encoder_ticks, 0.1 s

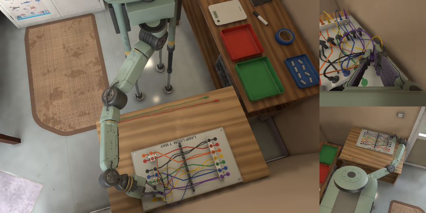R joints 52 76 -66 48 -60 74 -71, 932 -161 71, 46 74 -49, 85 -53 0, 7. Torso joints 590. Base. Camera 851 -136 1038, -31 8 -95, 26 97 0
2638,2917,1296,2595,1364,2889,1239,7,590,0,0,2048

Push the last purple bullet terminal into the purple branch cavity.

2636,2915,1293,2591,1362,2889,1237,0,590,0,0,2048
